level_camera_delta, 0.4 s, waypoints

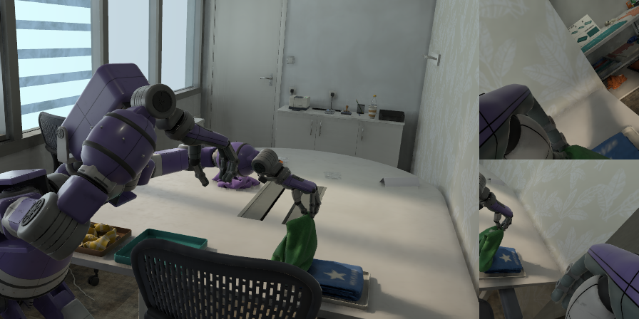R -38 309 1004, 19 98 10, 87 -21 45, 27, tips 15 26 124, 21 68 125, 4 67 125, -13 69 122. L 258 549 1441, 33 94 -10, -90 34 27, 0, tips 16 -35 125, 20 -50 126, 8 -49 126, -13 -47 122. Base. Camera 782, 1 26 97, 100 -6 0

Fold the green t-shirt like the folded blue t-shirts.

R500500500500500500499t500500500i500501500m500500500 L530520490500500500500t502469486i499518492m497510495r500500500 B499500500
